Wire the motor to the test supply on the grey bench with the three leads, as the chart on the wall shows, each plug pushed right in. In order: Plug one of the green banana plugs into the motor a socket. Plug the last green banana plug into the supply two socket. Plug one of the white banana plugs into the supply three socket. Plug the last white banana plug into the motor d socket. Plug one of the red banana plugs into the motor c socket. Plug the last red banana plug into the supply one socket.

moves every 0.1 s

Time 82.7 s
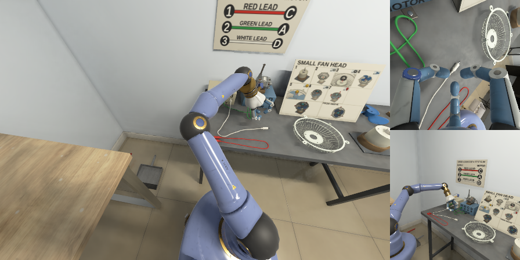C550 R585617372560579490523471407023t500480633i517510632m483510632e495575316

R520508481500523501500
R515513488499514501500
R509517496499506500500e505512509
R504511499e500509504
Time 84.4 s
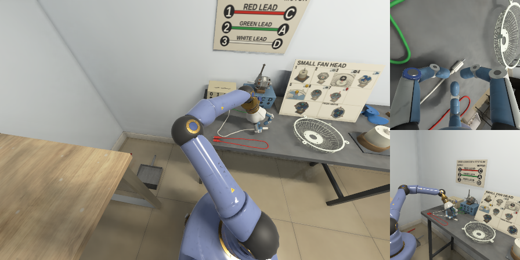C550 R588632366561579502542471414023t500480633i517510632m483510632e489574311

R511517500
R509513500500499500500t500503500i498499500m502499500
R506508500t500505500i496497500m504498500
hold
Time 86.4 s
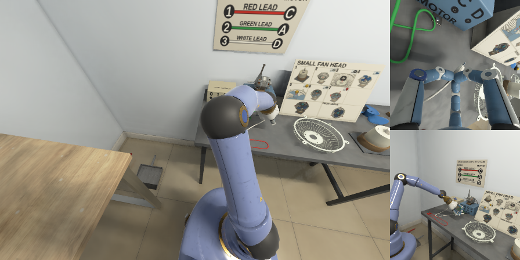C550 R599623379551572546585465460002t500490632i505503630m491507632e510547298

R511500513503476499500i497498498m506494495
R510498510503480499500e560479478
R509498509503481499500e556487481
R510498509503482500500e553492483
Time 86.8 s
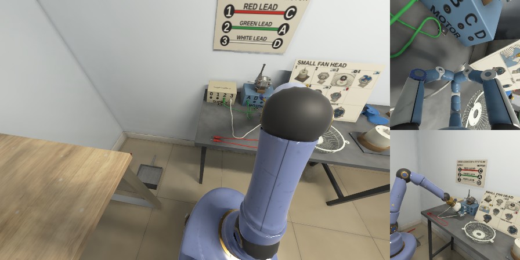C550 R603624385536569562592464486002t500490632i505503630m492507632e536537289

R509498509502483500500e547497486
R509498510502483500500e541501491
R510499513503482500500
R511503519503481500500
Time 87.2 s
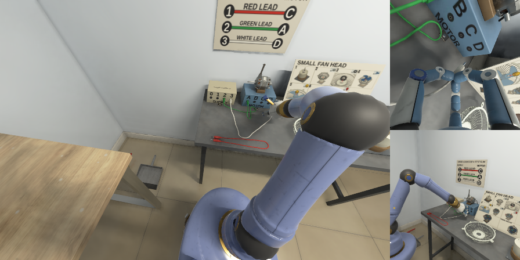C550 R607623391520567571592463509002t500490632i505503630m492506632e553538286

R511505522502485501500
R507506522502492501500
R504505516
hold
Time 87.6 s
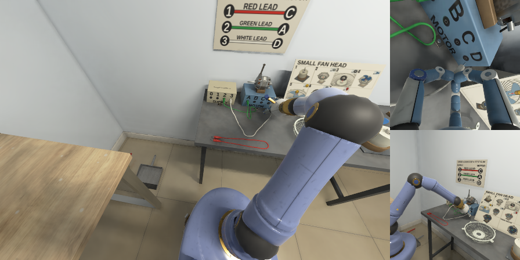C550 R609626399512566574591463518002t500490632i505503630m492506632e562543291

Rt500503498i499500499m503495496
R500500500
Ri499500500
R500500501
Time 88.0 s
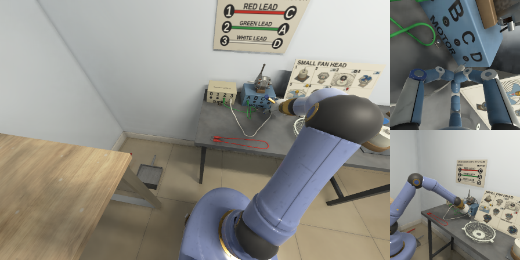C550 R609626399512566574591463518002t500490632i505503630m491507632e562543292

R499501502
R498502503
R499501503
R500500504
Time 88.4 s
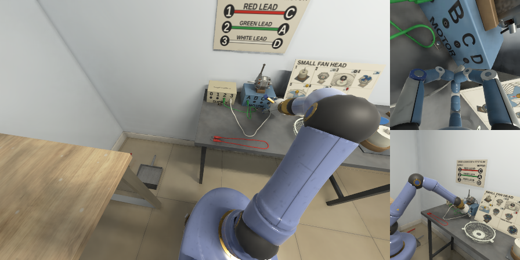C550 R609626400512566574591463518002t500490632i505503630m491507632e562544293

R500499505
R501499506
R501500505
R500500504t500502499i501500500m502495498
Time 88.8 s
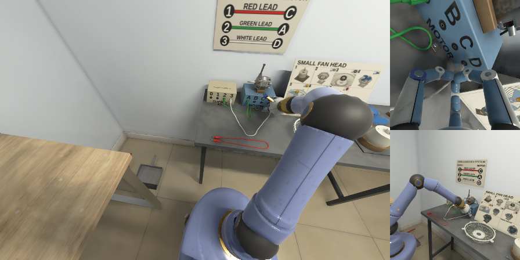C550 R609626402512566574591463518002t500490632i505503630m491506632e562545294

Rt500503498i500500499m503495497
R501500502t500504498i499499499m504495496
Rt500505497i498499499m505495496
Ri497499498m506495495
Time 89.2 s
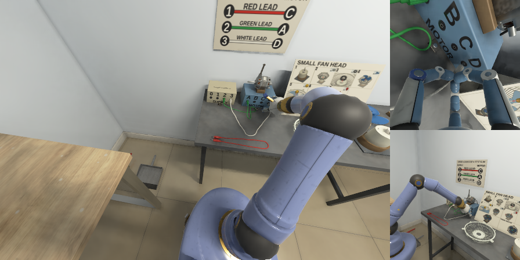C550 R609626403512566574591463518002t500489632i505503629m490506632e562545295

Ri497498498
R500500501
R500500502499500500500
R501499505498500501500
R501498507497500501500
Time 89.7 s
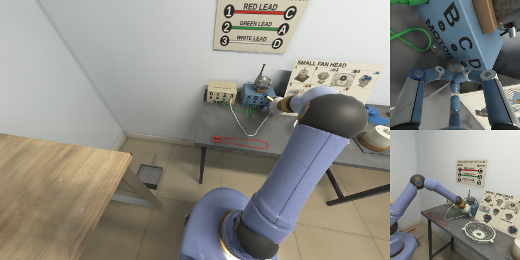C550 R610626403511567573591464519002t500489632i504502629m490506632e561545296

R501499508497500500500
R502500509498501500500
R502500509
R501500507
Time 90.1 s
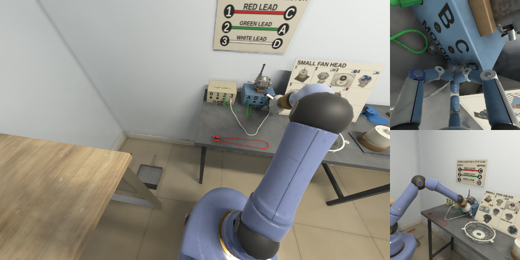C550 R610626405511570571592465519002t500489632i504502629m490505632e559547300

R501500507500500500500
R501501506
R500501503m508497495
R500500501
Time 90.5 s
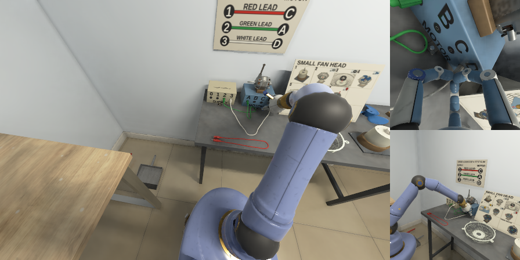C550 R610626405511570571592466519002t500488632i504502629m490505632e559547300

R499500499
R499500498t500503498i499499499m504498497
R499499497t500499500i500499500m500499500
R499499496t500498500i501500500m499499500
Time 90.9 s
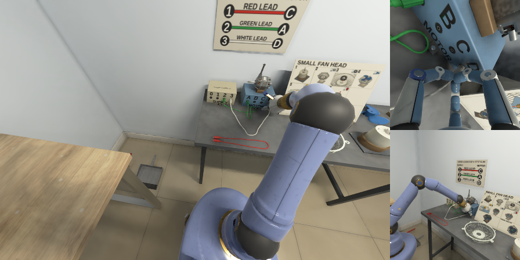C550 R609626404511570571592465519002t500489632i504503629m490506632e559546298

R499499496t500497500m498500500
R500495496499498500500t500497500i502501500m497501500
R500485493497496500500t500496500i505503501m496502500
R496478487496491500500t500494500i510506502m495503500
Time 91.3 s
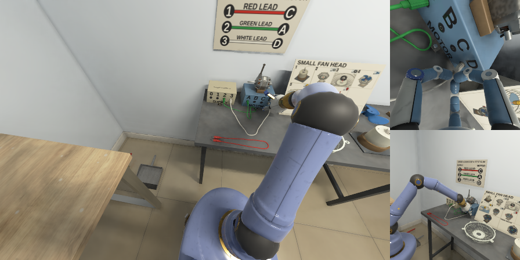C550 R609623402509571570591466523008t500485632i506503629m488507632e558545297

R489475480495486500500i510506502m496503500
R480479476495481501500i507504502
R469488474496476500500
R461496473497473500500i502501501
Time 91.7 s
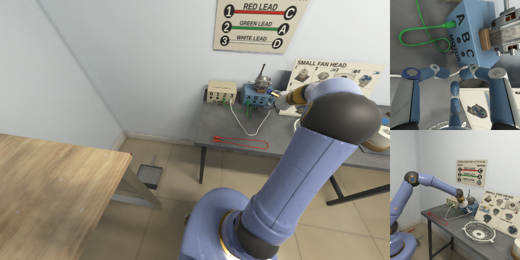C550 R599615393491575565581467549021t500481632i516509632m484509632e557540289

R459499472498472500500
R459500472498472500500
R456501473498471500500
R456502473498471500500
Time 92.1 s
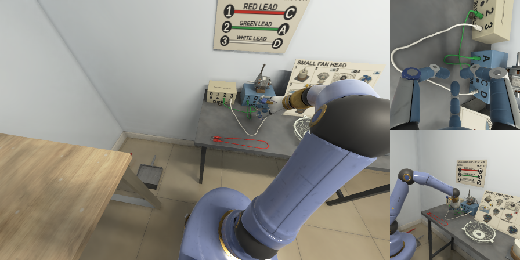C550 R579615380466577554553468578022t500480632i517509632m484510632e555537282

R457501471498472500500
R457501470498471500500
R457501471498471500500
R458503473498471500500
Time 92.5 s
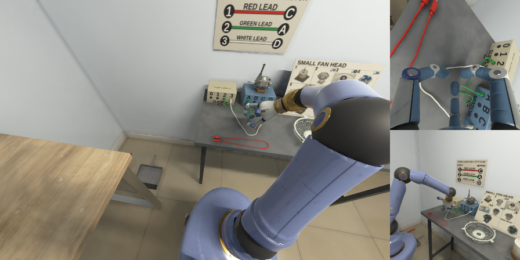C550 R559616367448578534516469594022t500480632i517509632m484510632e552535279

R458504474499471500500
R459506475499473500500
R460507477499475499500
R468510483499480499500
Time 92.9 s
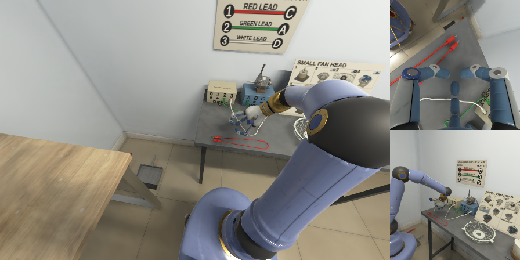C550 R540618355440579511477470593022t500480632i517509632m484510632e549534278

R481514491499489500500
R491514497
R497508499
hold
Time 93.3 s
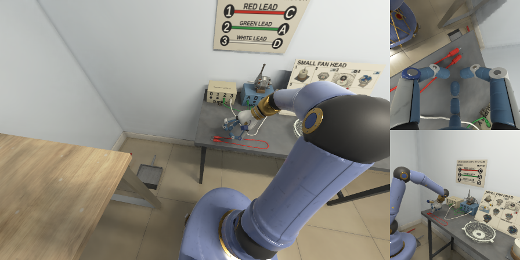C550 R534623352440580504468471590022t500480632i517509632m484510632e549534280

hold
R493509501500496499500
R485518502500493498500
R482522504500493497500
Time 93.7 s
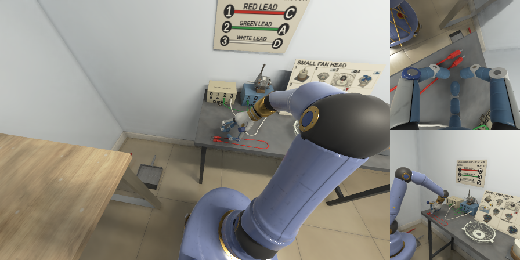C550 R531627353440580501463471588022t500480632i517509632m484510632e549535282

R484522504500494498500
R487519502500496499500
R491514500
R495507499
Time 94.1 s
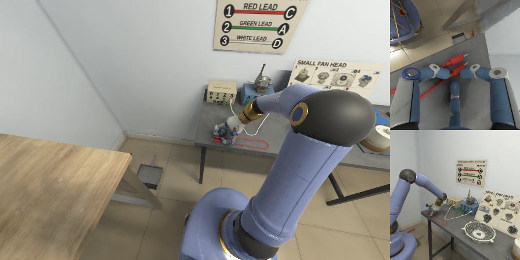C550 R525635354442582497457472586022t500481631i517509632m484510632e549538288

Rt500502501i498499500m502499500
R496504499t500504501i496498500m504497500
hold
Rt500504501i496498500m504497500
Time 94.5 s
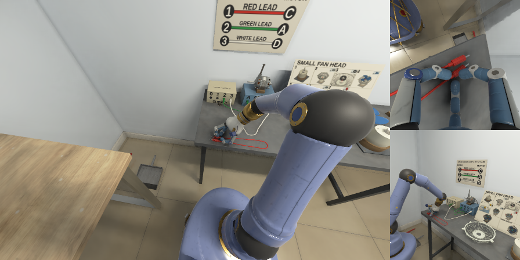C550 R525636353443582497456473586015t500485631i514508632m487508632e549538288

Rt500503501i496498500m504497500
Rt500503501i496498500m504497500
Rt500503501i496498500m504497500
Rt500501501i500500501m504497500
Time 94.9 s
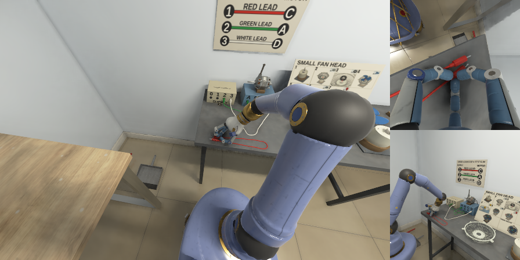C550 R525636353443582497456473586008t500487632i511506633m491506633e549537288

R498501501t500501500i497499499m502498499
R499492501501502502500t500503498i494497496m505497496
R500480501501504503500t500504498m505497495
R503470499500505503500t500505497i495497496m506496495
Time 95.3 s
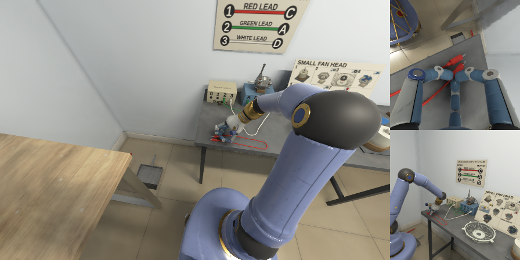C550 R525631353441581499460472587004t500488632i507504630m492505633e548536285

R504465499500505503500i496497498
R503471500500505503500t500505497i496498498m507495494
R503479501500504502500
R502489500i498499499m506495495
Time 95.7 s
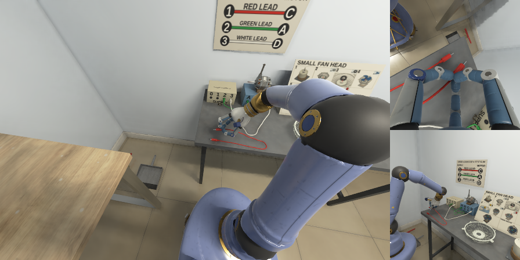C550 R526619354439579504467470590002t500489632i505502629m492506633e546534278

Rt500503498i499500500m505495496
hold
hold
R508500505500506501500
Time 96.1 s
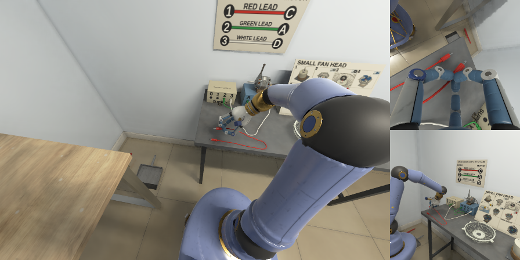C550 R526618353438579504467470590002t500489632i505502630m492506633e546534278

R517500510500512502500
R526501516501518502500
R532502521501524502500
R536502522501527502500
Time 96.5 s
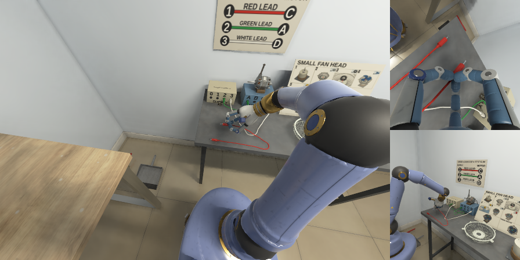C550 R538618361439577521494469595002t500489632i506502630m492506633e549534278

R538501522502528502500t500504498i497499499m506495495
R539500521502528503500t500505497i497499498m507494494
R539499521502529502500i496499498
R539500521503529501500m508494494
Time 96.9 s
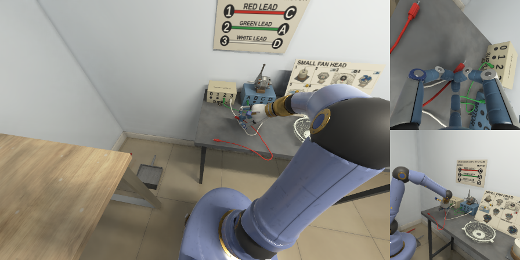C550 R555619372450574546534468588002t500489632i505502630m492506633e551534277

R539500521503529501500t500505497
R538500522503529501500
R537500524504529501500
R538501525504529501500
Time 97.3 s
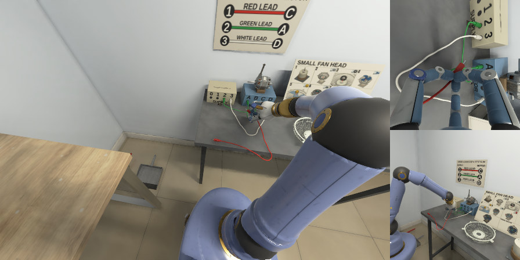C550 R574619382473570566569466564002t500489632i505502630m493506633e552535278

R539501524503529500500
R538500523503529499500
R535501522504527499500
R527506521503520499500
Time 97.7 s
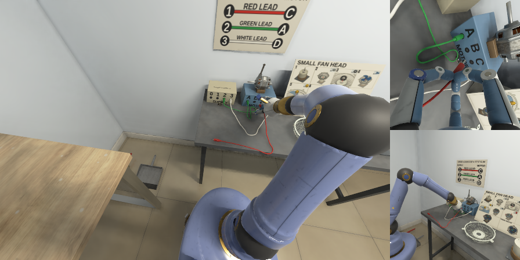C550 R593619392503567574589465529002t500489632i505502630m493506633e553537283

R517512521502513499500
R509514519502507499500
R504513514
R502508508
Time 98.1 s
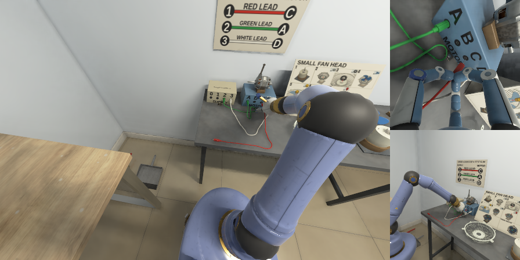C550 R598625400512566574592464518002t500489632i505502630m493506633e556541291

hold
hold
hold
hold
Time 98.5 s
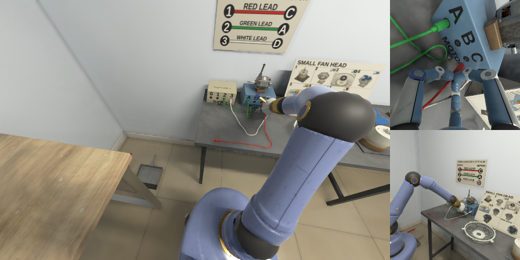C550 R599626400512566574591463517002t500489632i505502630m493506633e557541291

R499499501
hold
hold
hold
R500501500499502500500
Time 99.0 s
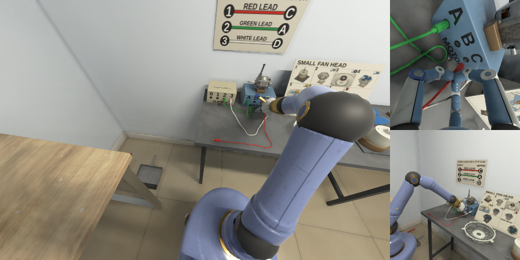C550 R598626401512566574591463517002t500489632i505502630m493506633e556541291

R501503501498503500500
R501503501498503500500
R501502500498503500500
R500501501
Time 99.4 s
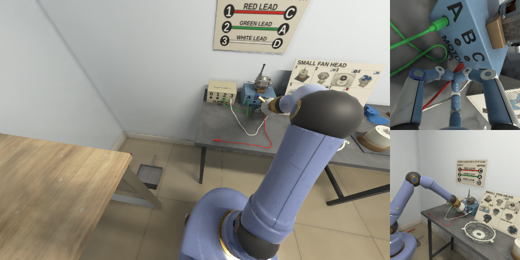C550 R599627401515568572592464514002t500489632i505502630m493506633e553541294

R500500503
R501500504
R501499506
R501499506
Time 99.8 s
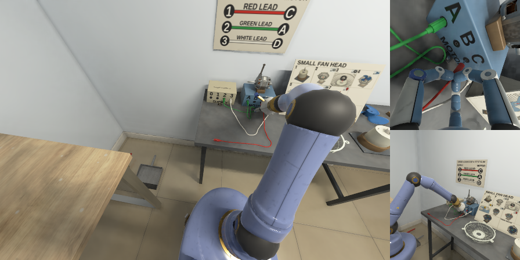C550 R599627403516568572592464514002t500489632i505502630m493506633e553542295

R501500504
R500500505
hold
Rm507494494
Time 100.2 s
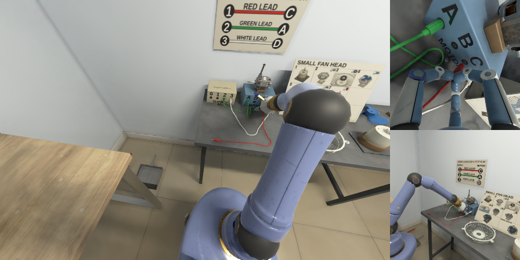C550 R599627404516568571592464514002t500489632i505502630m492506633e553543296

Rt500506497i496498498m508494494
hold
hold
R499499504499502501500
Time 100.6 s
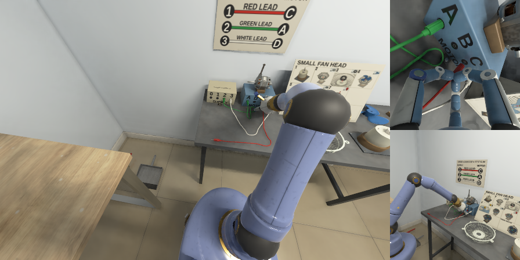C550 R599627404516568572592464514001t500489633i505502630m492506633e553543297

R499499507497503501500
R499499508496504501500
R500498508496504501500
R500499509
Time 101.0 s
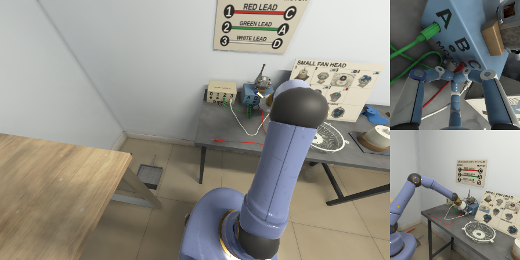C550 R599626406518572567594467511001t500489633i505502630m492506634e547545301

R501501510
hold
hold
hold
R499501504
